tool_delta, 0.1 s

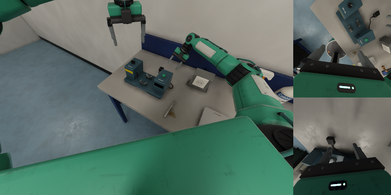R 213 512 664, -44 90 -5, 80 36 -47, 70. L -76 216 445, 0 100 0, 98 0 21, 110. Camera 608, 0 83 56, 100 0 0

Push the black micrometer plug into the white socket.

R503470523487500504500 L500499500500500500500
